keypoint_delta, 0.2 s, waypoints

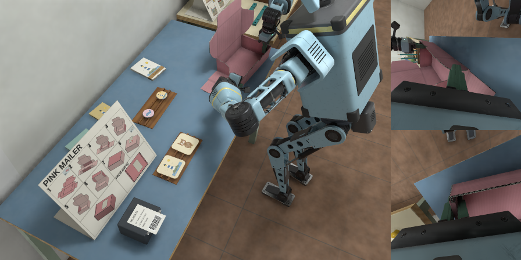R 367 1201 1552, 0 100 1, -58 0 -82, 9. L 208 1176 1253, 46 58 67, -33 82 -47, 0. Base. Camera 2041, 0 77 64, 100 0 0

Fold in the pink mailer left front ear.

R499509501498500494503500501 L513514520501501498501501499 B500500500
